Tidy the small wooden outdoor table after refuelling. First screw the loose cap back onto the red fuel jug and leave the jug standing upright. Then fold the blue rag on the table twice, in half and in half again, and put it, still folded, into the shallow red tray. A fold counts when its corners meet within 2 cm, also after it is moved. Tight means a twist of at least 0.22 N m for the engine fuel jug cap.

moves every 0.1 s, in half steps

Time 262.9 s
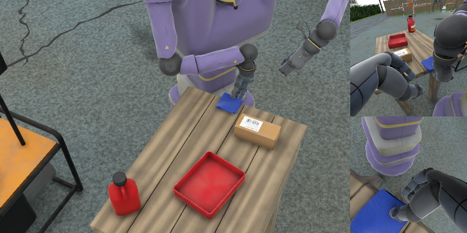C549 R539826561469576443536565567031t527504605i526550607m507550607e476780562 L580791560457587526551500586019t527484606i526448607m507448607e640746635

R499508499483500507500
R495508494483500507500
R491504487487500506500
R486500481
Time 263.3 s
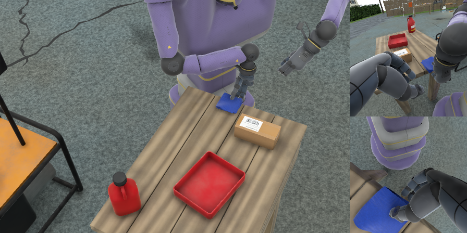C549 R538827559465567435532574559031t527504605i526550607m507550607e478779563 L580791560457587526551500586019t527484606i526448607m507448607e640746635

R486496478501500499500
R490488485509500495500e485498495
R493480493512500495500
R496478498512500495500
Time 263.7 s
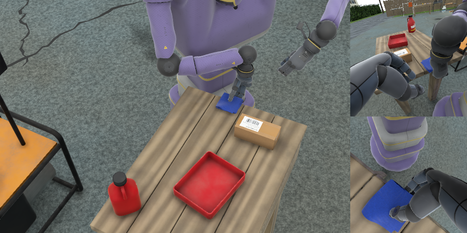C549 R536825556467572439534569564031t527504605i526550607m507550607e474779561 L580791560457587526551500586019t527484606i526448607m507448607e640746636

R497478497510500494500
hold
hold
R500498503501500499500
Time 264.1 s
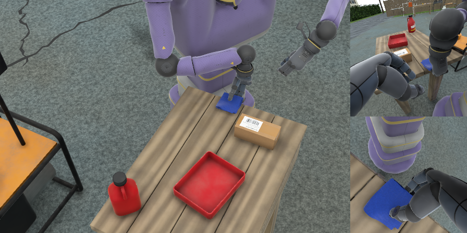C549 R536823556469575442536566566031t527504605i526550607m507550607e473778560 L580791560457587526551500586019t527484606i526448607m507448607e640746636

hold
R499498501500500500500
Rt500514501i500493497m500493497
Rt498514502
Rt498520500
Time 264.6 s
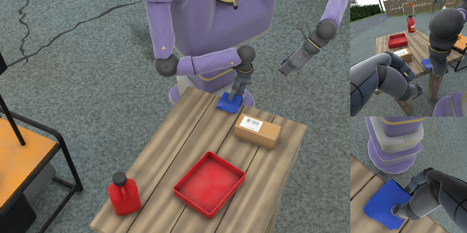C549 R536823556469576442536565567018t527512606i526546605m507546605e473778560 L580791560457587526551500586019t527484606i526448607m507448607e640746636

Rt499520499
Rt501520497
Rt501518496
hold
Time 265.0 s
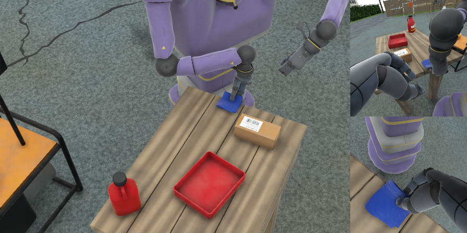C549 R536823556469576442536565567002t526527606i526545605m507545605e473778560 L580791560457587526551500586019t527484606i526448607m507448607e640746636

hold
R499498501
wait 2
R497484497506504498500
R495466491509506495500
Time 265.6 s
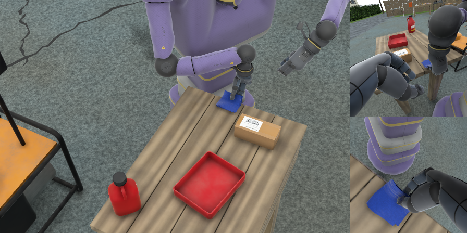C549 R536821555469578445538563568002t526529606i526547605m507546605e472778560 L580791560457587526551500586019t527484606i526448607m507448607e640746636

R491454484513512491500
R487448479516516488500
R483450475513522488500
R483456472512526489500
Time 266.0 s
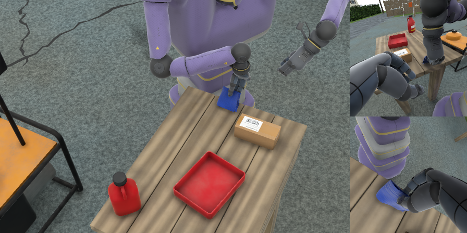C549 R534811550469585458552552567002t526529606i526547605m507547605e468777557 L580791560457587526551500586019t527484606i526448607m507448607e640746636

R482460471512528489500e477490483
R482462471512528489500e473482476
R483464472510526491500e476484479
R485466474510524491500e481488488
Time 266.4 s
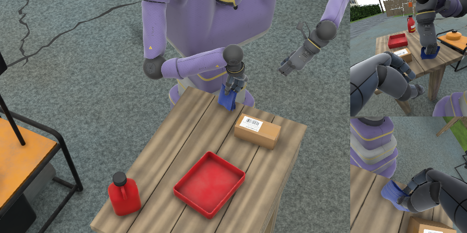C549 R530803544469591472569542559002t526529606i526547605m507547605e462774553 L580791560457587526551500586019t527484606i526448607m507448607e640746636

R487472479509520492500e482490489
R490478482505518493500e482488486
R491482487503512495500e485488486
R493486493503508497500e489488488
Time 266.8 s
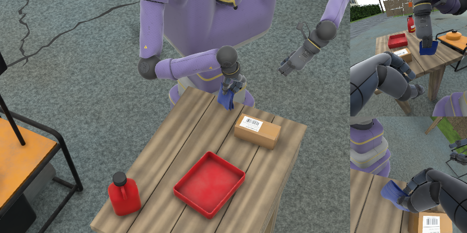C549 R528799541470593479577536552002t526529606i526547605m507547605e458772551 L580791560457587526551500586019t527484606i526448607m507448607e640746636

R497492497
hold
R499498501500500500500
hold
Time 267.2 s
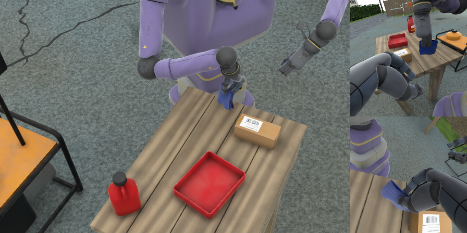C549 R528799540470593480578536552002t526529606i526547605m507547605e457771550 L580791560457587526551500586019t527484606i526448607m507448607e640746636

hold
hold
hold
hold
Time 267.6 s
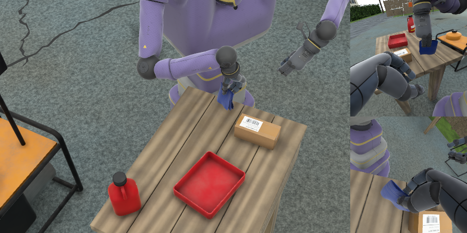C549 R528799540470593480578536552002t526529606i526547605m507547605e457771550 L580791560457587526551500586019t527484606i526448607m507448607e640746636

R496496493501510499500
R491494481500522497500
R486492469500534497500
R484490464502542496500
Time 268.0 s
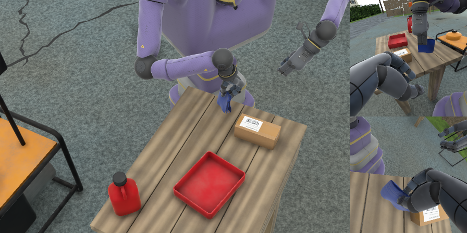C549 R526798535469594487587534536002t526529606i526547605m507547605e455770550 L580791560457587526551500586019t527484606i526448607m507448607e640746636

R481488458502546496500
R481488458502546496500
R481488458502546496500
R480488456500548497500
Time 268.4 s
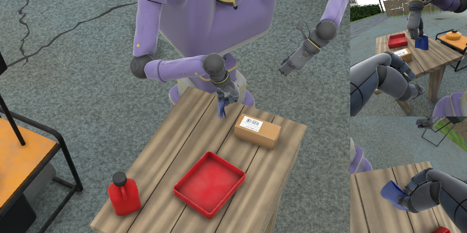C549 R522796526469595499595531504002t526529606i526547605m507547605e451770551 L580791560457587526551500586019t527484606i526448607m507448607e640746636

R480488456500548497500
R481488458502546496500
R481488458502546496500
R484490458502548496500
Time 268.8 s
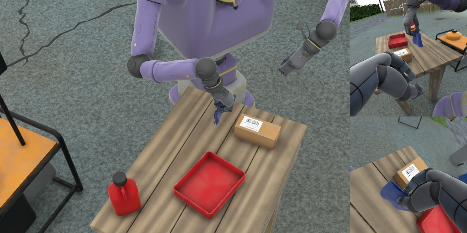C549 R518794516473596511591529470002t525529606i526547605m507547605e449770551 L580791560457587526551500586019t527484606i526448607m507448607e640746636

R484492458500548497500
R487492458500546497500
R488492460500546497500
R489494461500548497500
